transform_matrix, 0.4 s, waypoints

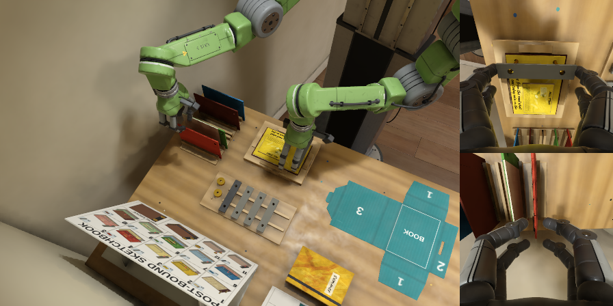R 513 -285 149, 0 0 -100, 98 21 0, 20, tips 18 -18 147, 18 17 146, -18 17 146, -18 -18 146. L 339 16 64, 0 0 -100, 98 21 0, 105, tips 18 60 147, 18 -61 147, -18 -72 146, -18 72 147. Base. Camera 779 252 1014, -28 -36 -89, -66 75 -9
right matrix: -0.209 0.978 -0.004 0.513 0.978 0.209 -0.001 -0.285 0.000 -0.004 -1.000 0.149; gripper: 0.020; thumb: 0.018 -0.018 0.147; index: 0.018 0.017 0.146; middle: -0.018 0.017 0.146; ring: -0.018 -0.018 0.146
left matrix: -0.214 0.977 -0.004 0.339 0.977 0.214 0.004 0.016 0.005 -0.003 -1.000 0.064; gripper: 0.105; thumb: 0.018 0.060 0.147; index: 0.018 -0.061 0.147; middle: -0.018 -0.072 0.146; ring: -0.018 0.072 0.147
base: 0.000 0.000 0.000

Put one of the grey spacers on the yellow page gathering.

right matrix: -0.209 0.978 -0.004 0.513 0.978 0.209 -0.001 -0.285 0.000 -0.004 -1.000 0.150; thumb: 0.018 -0.019 0.146; index: 0.018 0.018 0.146; middle: -0.018 0.018 0.146
left matrix: -0.213 0.977 -0.004 0.338 0.977 0.213 0.003 0.016 0.004 -0.003 -1.000 0.062; gripper: 0.090; thumb: 0.018 0.056 0.148; index: 0.018 -0.055 0.148
